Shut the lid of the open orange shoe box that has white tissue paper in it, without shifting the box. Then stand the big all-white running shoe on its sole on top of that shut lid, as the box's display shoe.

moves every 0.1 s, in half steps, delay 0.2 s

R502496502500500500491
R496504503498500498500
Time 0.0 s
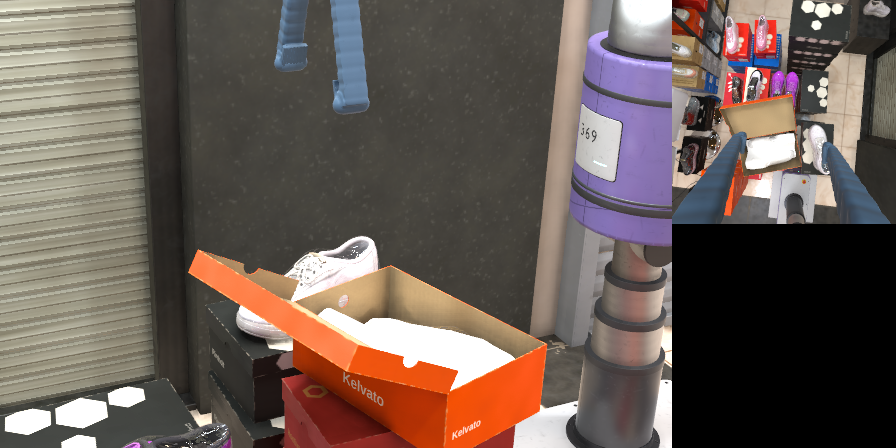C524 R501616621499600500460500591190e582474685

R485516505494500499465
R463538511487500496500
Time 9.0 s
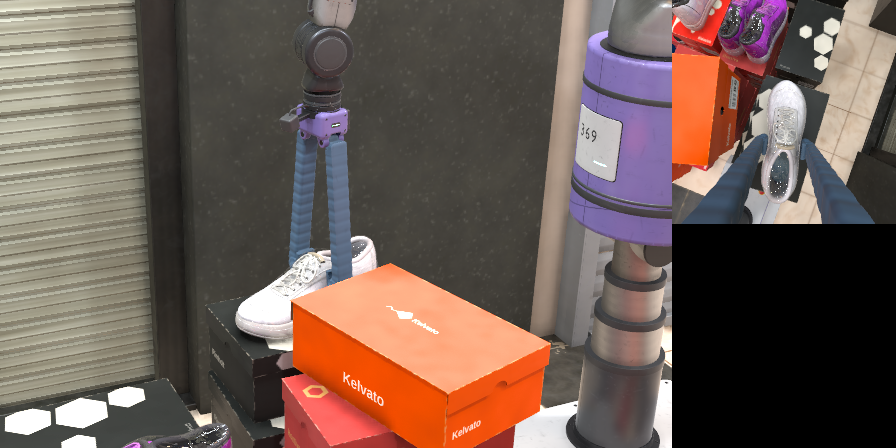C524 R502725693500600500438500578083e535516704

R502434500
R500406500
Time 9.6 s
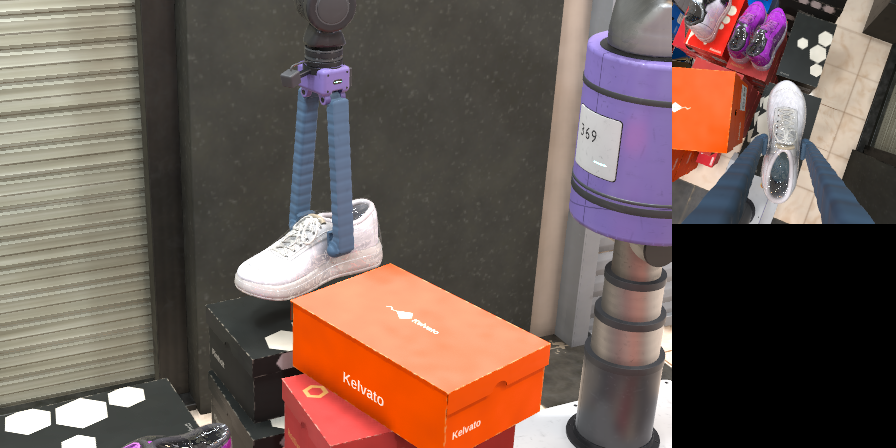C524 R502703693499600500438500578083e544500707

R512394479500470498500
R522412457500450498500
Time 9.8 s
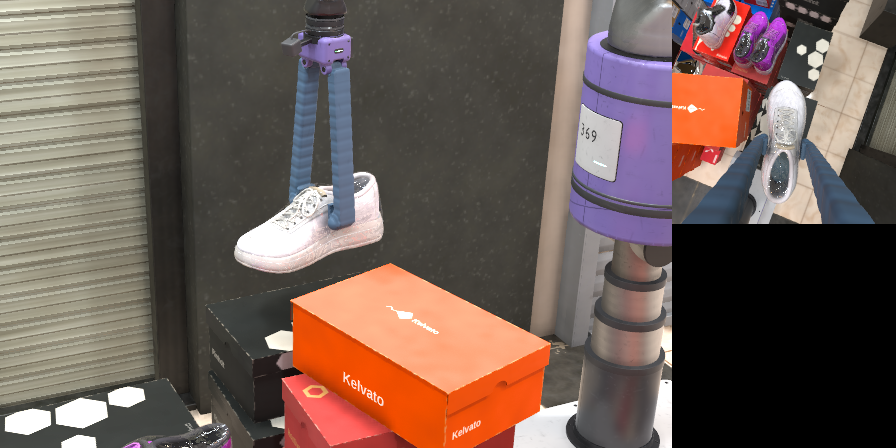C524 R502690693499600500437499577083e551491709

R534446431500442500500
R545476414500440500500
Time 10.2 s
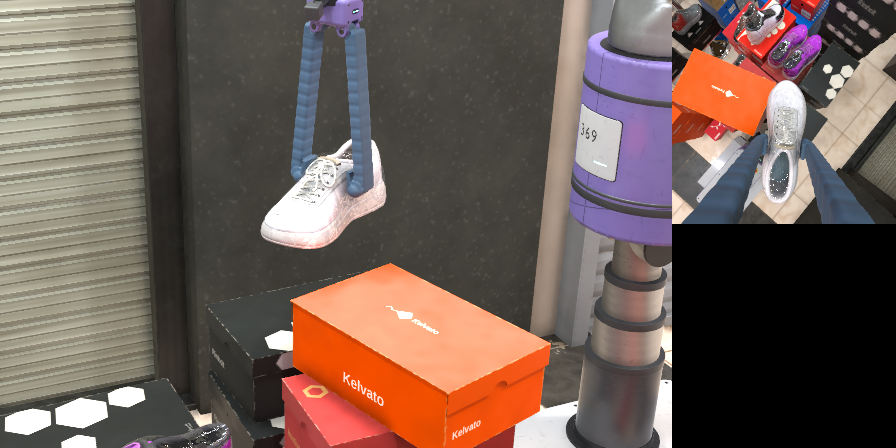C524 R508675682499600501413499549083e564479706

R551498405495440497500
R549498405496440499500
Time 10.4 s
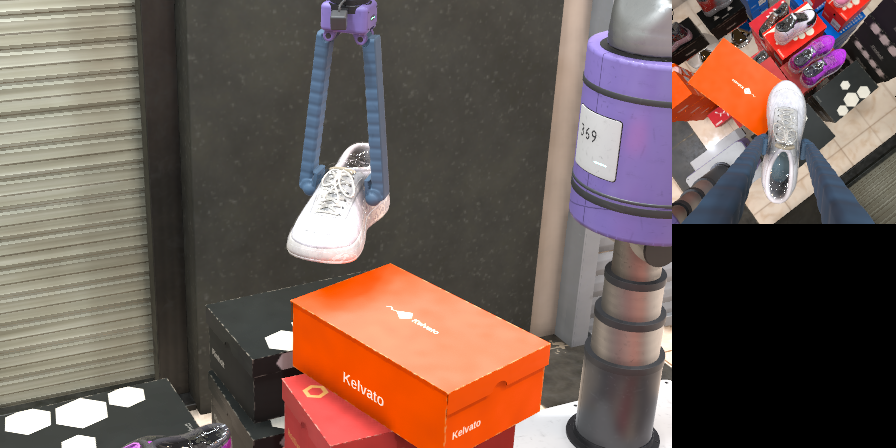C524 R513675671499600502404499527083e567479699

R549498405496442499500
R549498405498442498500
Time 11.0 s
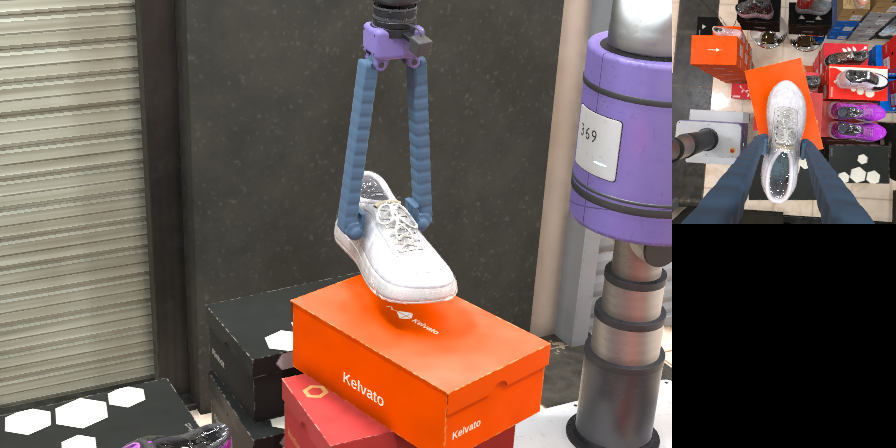C524 R529677640499600502409500460083e577481680

R528536446496472499500
R516540468
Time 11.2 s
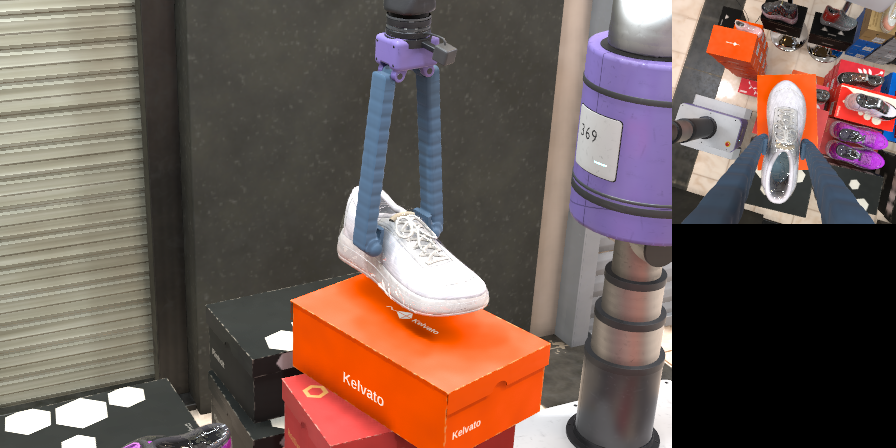C524 R534678630500600502419501442083e579483674

R506532489
R502520498
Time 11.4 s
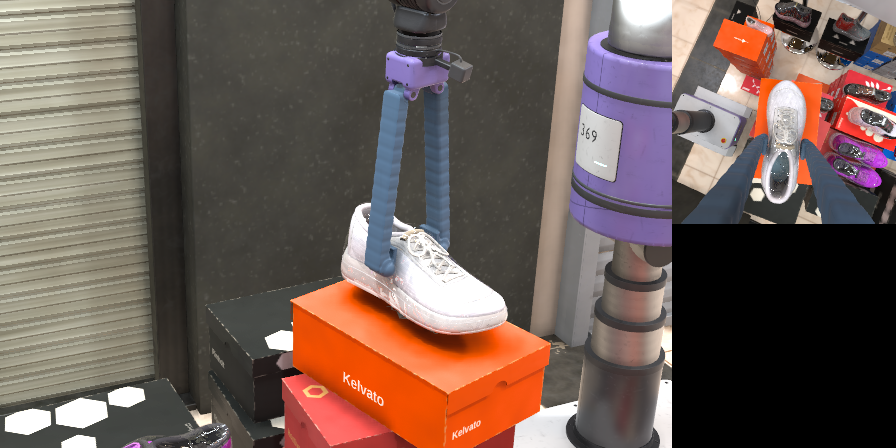C524 R536683625500600501424501435083e580487668

hold
R502496502
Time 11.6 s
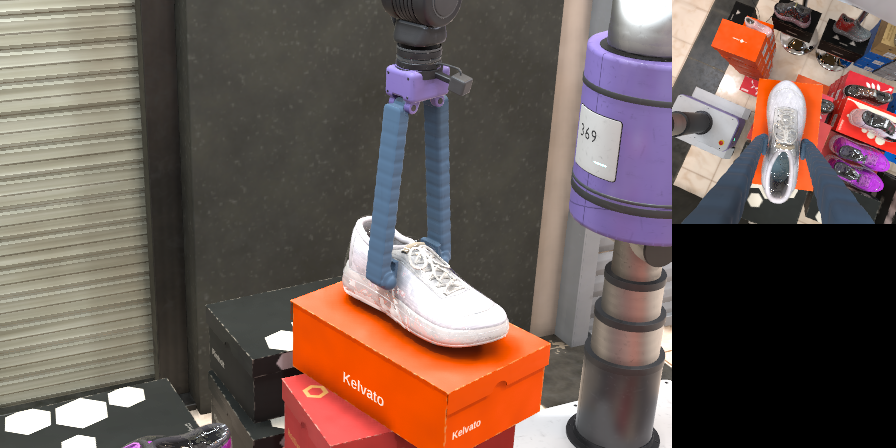C524 R536687624500600500424500435083e578490666

hold
hold
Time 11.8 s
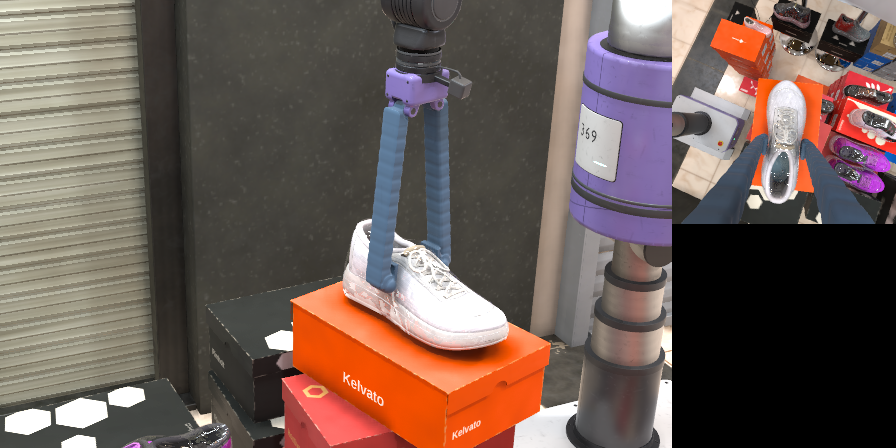C524 R536688624500600500424500435083e578491666

hold
R500498500
R500502502
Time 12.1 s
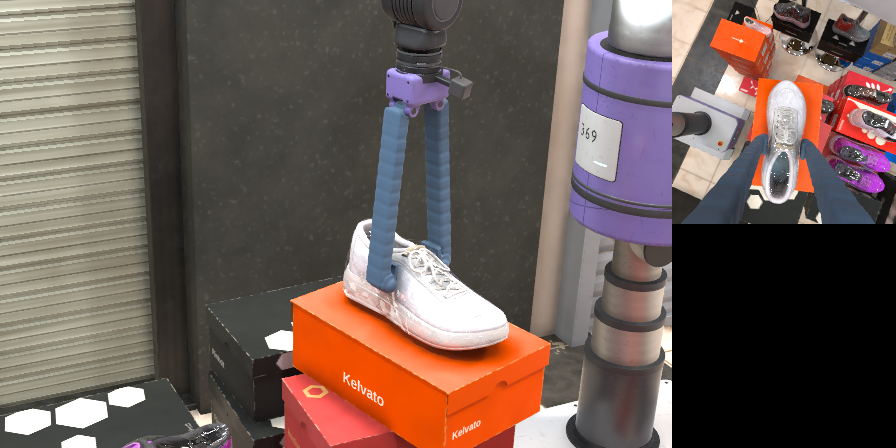C524 R537688624500600500424500435083e578491666

R502504502
R502504502
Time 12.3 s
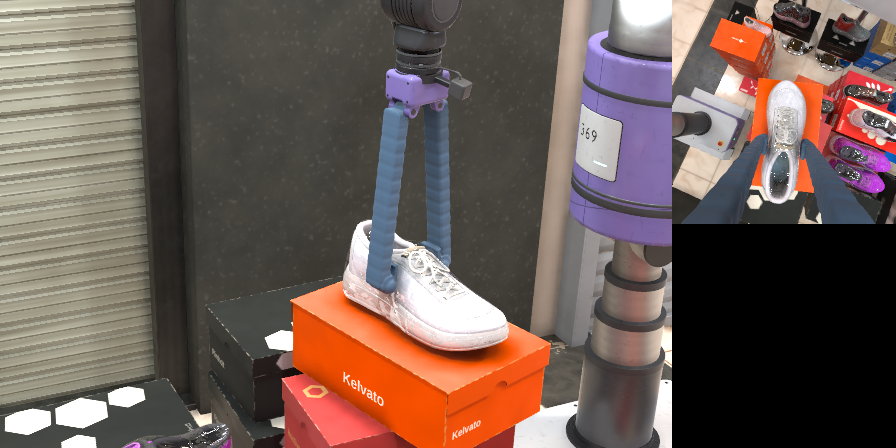C524 R536689624500600500424500435083e577491666

R502504500
R500504500
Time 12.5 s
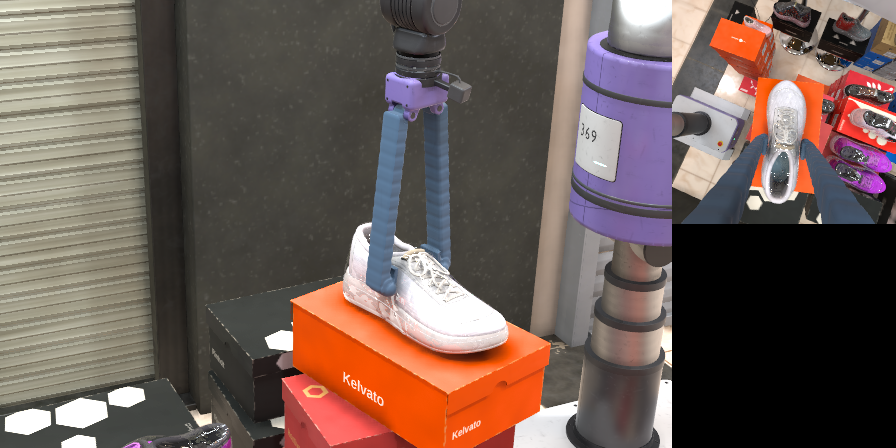C524 R537690624500600500424500436083e577492665

R500504500
R502494502
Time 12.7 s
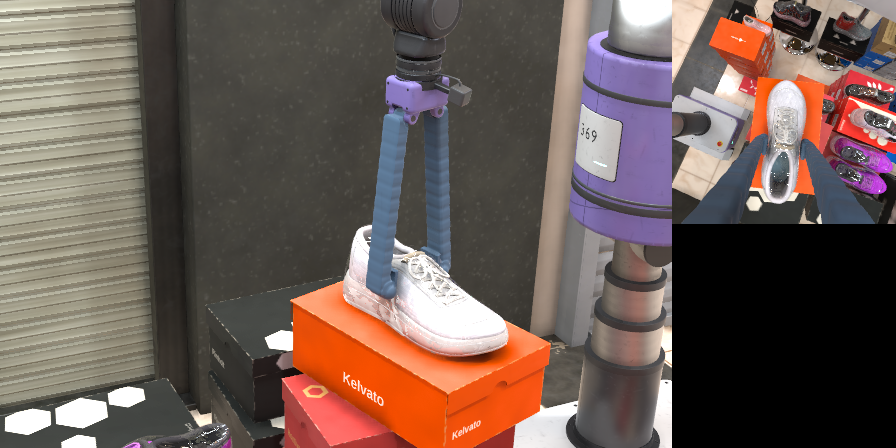C524 R537691624500600500424500436083e577492665

hold
hold
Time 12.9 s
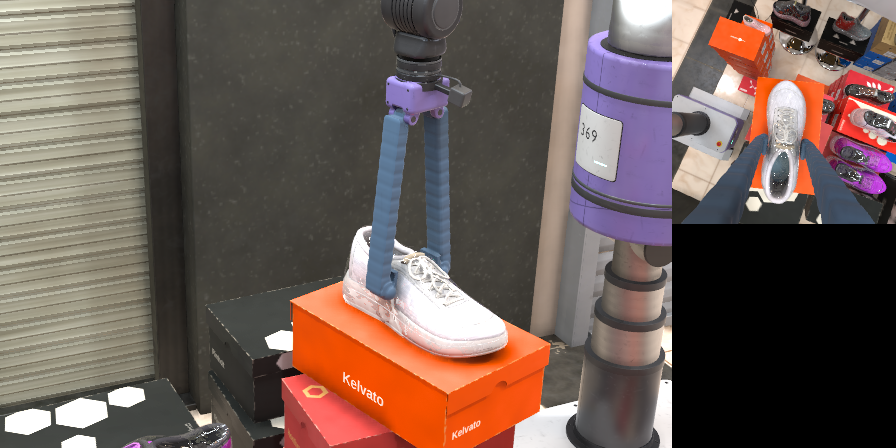C524 R537691624500600500424500435083e576493665

hold
hold
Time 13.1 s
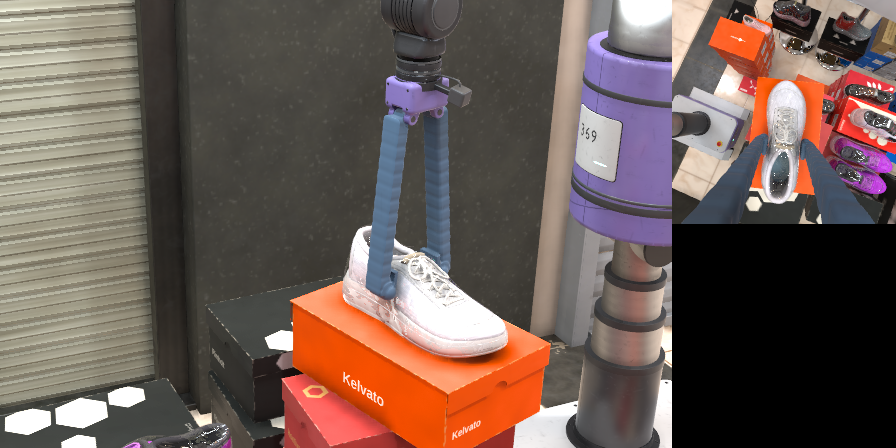C524 R537691624500600500424500435083e577492665

hold
R502496500500500500540
R502496500500500500540
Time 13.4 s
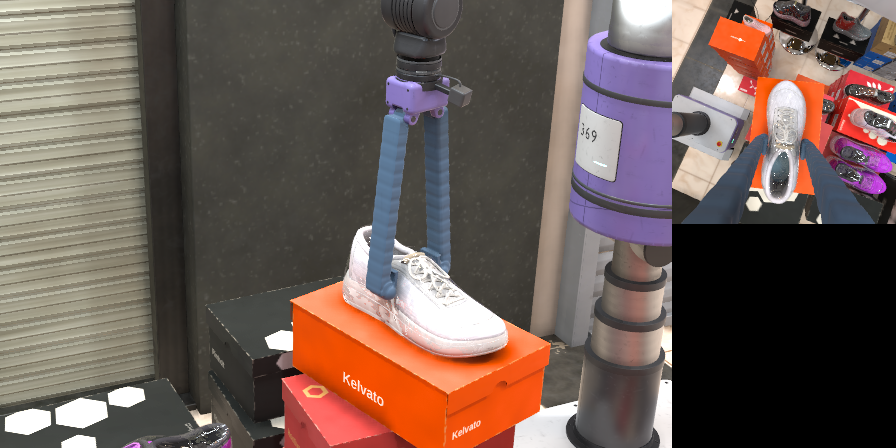C524 R537691624500600500424500435083e577492665

R500496502500500500540
R500496502
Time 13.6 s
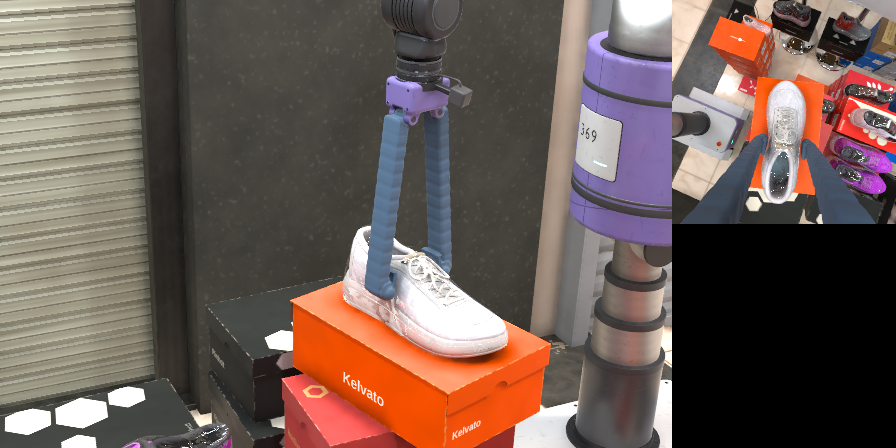C524 R537691624500600500424500435099e577492665

R502494502500500500504
R502480500
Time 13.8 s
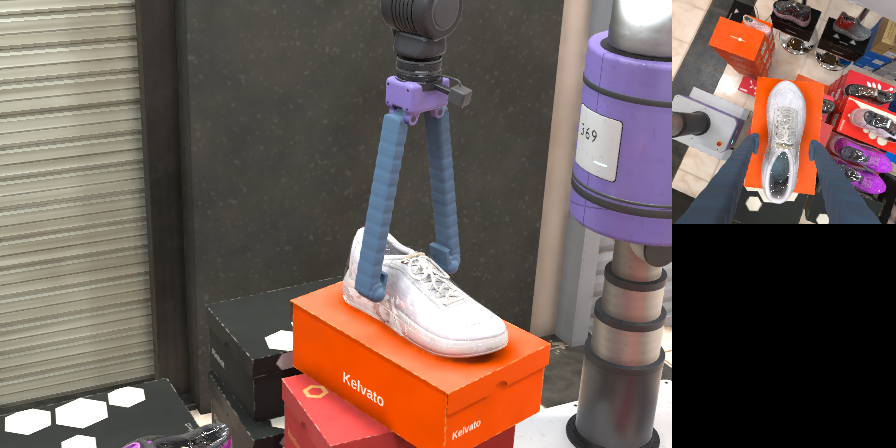C524 R536691624500600500424500435129e577492665

R502462500500500500510
R502428500
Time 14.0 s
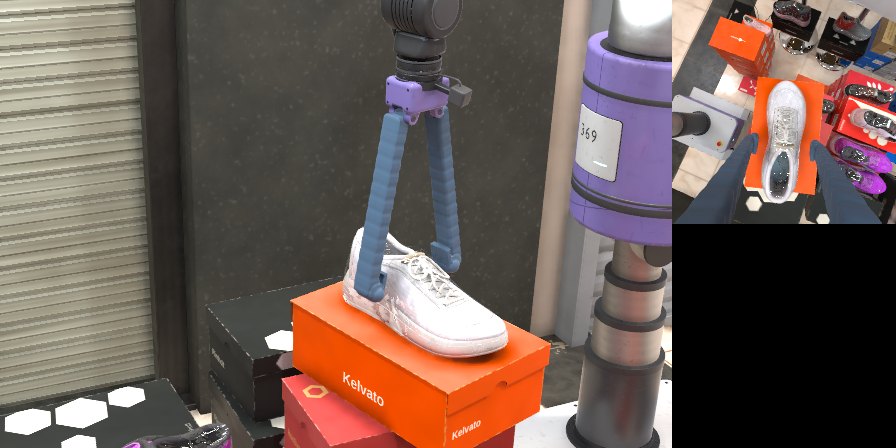C524 R537690624500600500424500435132e577492665

R502402502500500500511
R502388502
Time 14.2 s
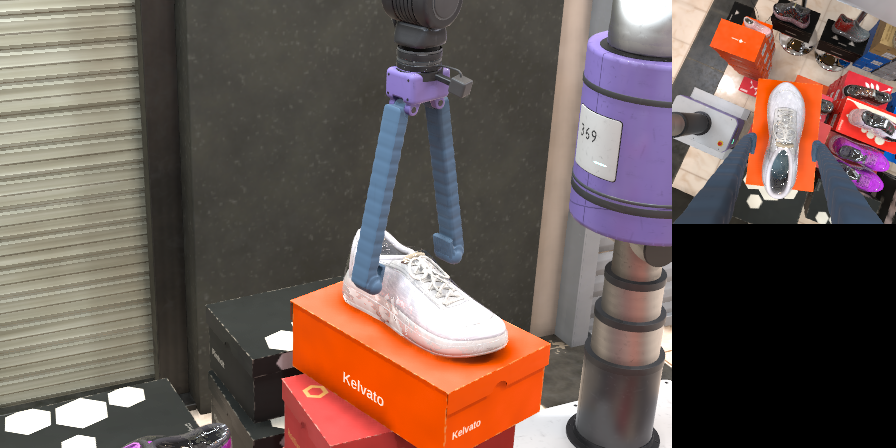C524 R537686624500600500424500435142e578490666

R500392500502500500507
R500406500
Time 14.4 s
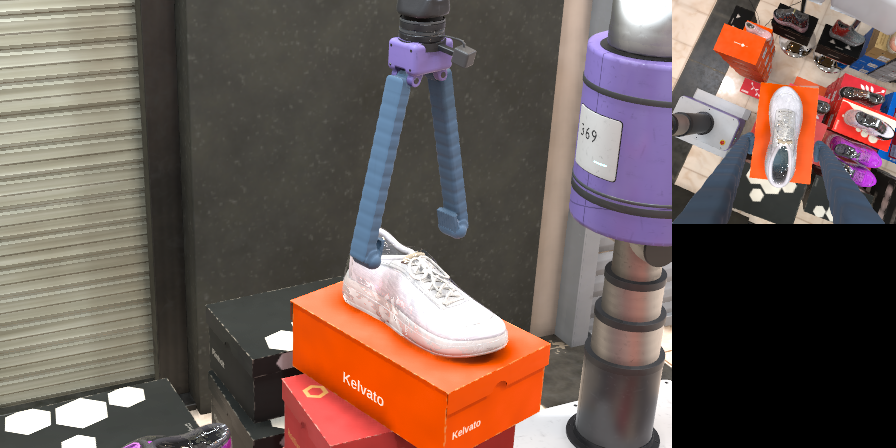C524 R537674624499600499424499435153e582484670

R502426500
R502448502
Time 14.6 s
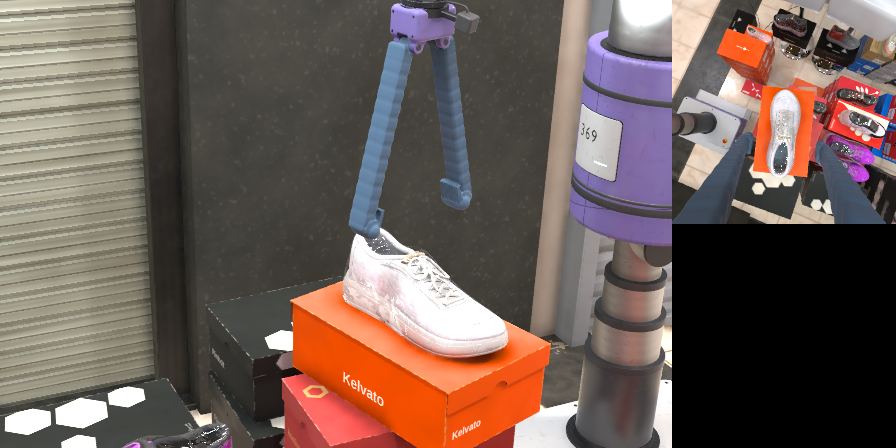C524 R536663624499600499424499436159e587477675

R502468500
R500484500
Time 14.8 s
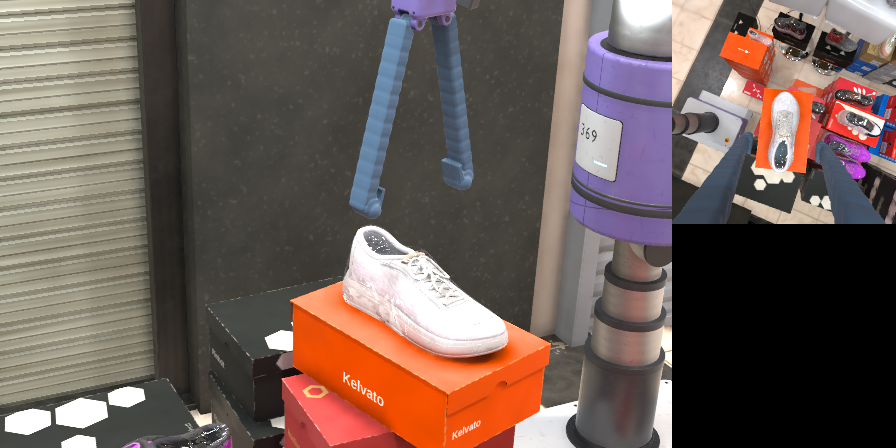C524 R537656624499600500424499436159e591473678

R502494502500500498505
hold
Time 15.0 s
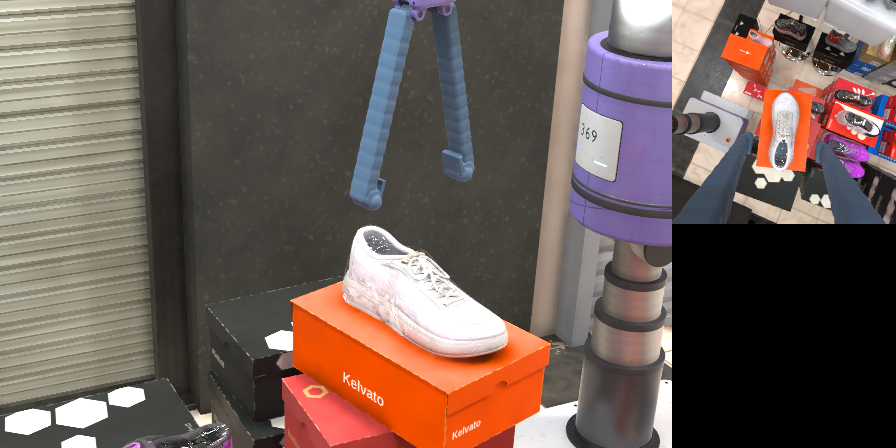C524 R537653624499600500424500436159e592472679

hold
R500496500500500500497
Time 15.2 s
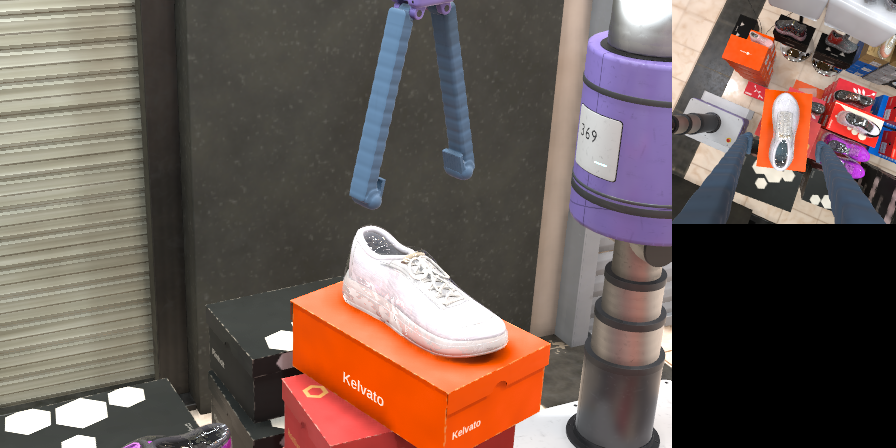C524 R537653624500600500424500436164e592472679

hold
hold
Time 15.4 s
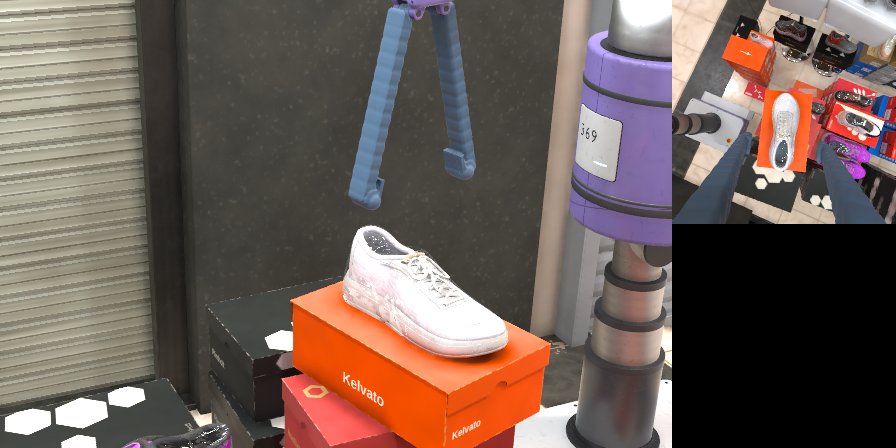C524 R537653624500600500424500436164e591472679

hold
hold
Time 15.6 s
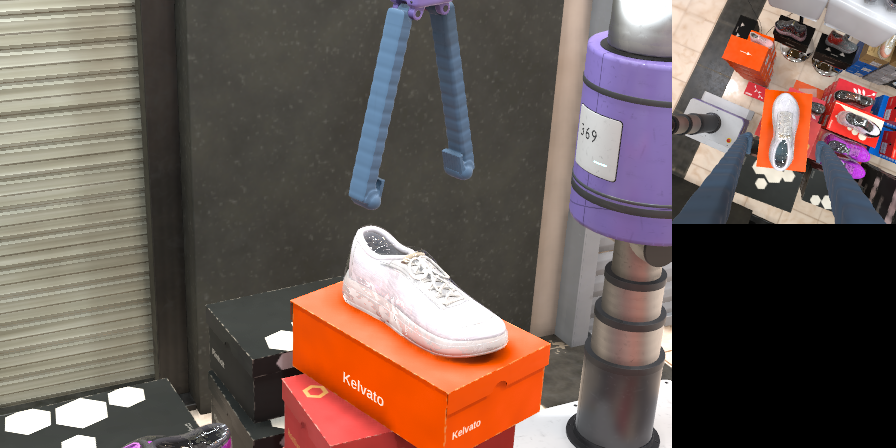C524 R536653624500600500424500436161e591472679

hold
hold
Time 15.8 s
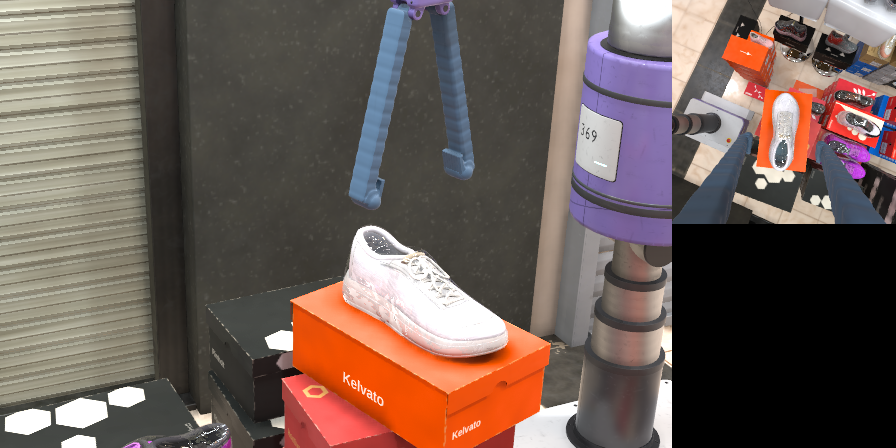C524 R536653624500600500424500436161e591472679

hold
hold
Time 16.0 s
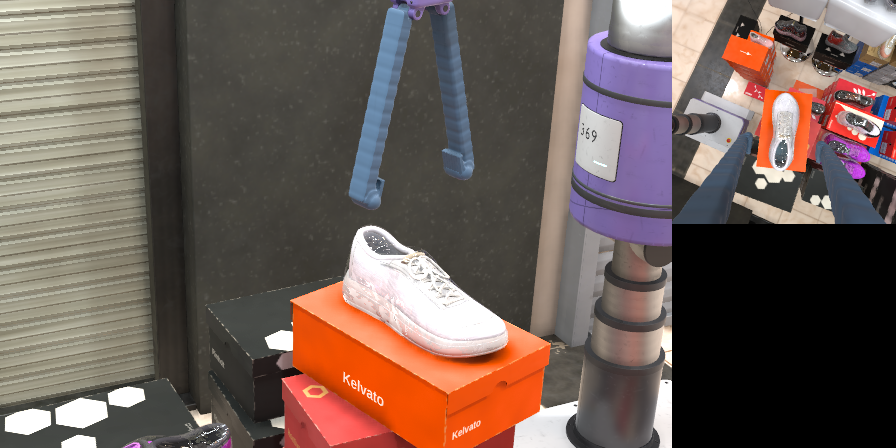C524 R536653624500600500424500436161e591472679

hold
hold
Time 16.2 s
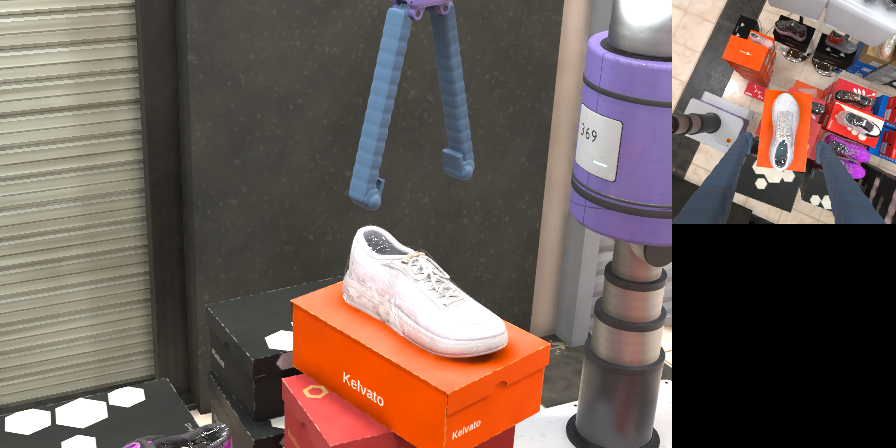C524 R536653624500600500424500436161e591472679

done
